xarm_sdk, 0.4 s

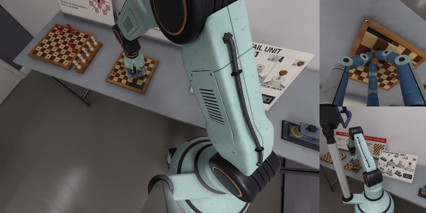R 445 285 92, -1 1 -100, 45 89 0, 8, tips 0 -9 146, 13 7 146, -12 7 146. Base. Head -5 69. Camera 24 205 695, 36 -3 -93, -9 -100 0
arm.set_servo_cartesian([445.2, 284.6, 92.2, 179.8, -0.7, 153.3])
arm.set_gripper_position(50)
arm.move_thumb(0.0, -8.5, 145.7)
arm.move_index(12.5, 6.7, 145.5)
arm.move_middle(-11.8, 7.3, 145.9)
base.move(0.0, 0.0, 0.0)
head.move(-5.1, 68.7)

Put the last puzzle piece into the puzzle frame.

arm.set_servo_cartesian([445.4, 285.0, 59.5, 179.4, -0.6, 153.3])
arm.set_gripper_position(0)
arm.move_thumb(0.0, -0.3, 141.1)
arm.move_index(-1.2, 0.9, 137.9)
arm.move_middle(2.1, 1.2, 138.0)
base.move(0.2, 0.1, 0.0)
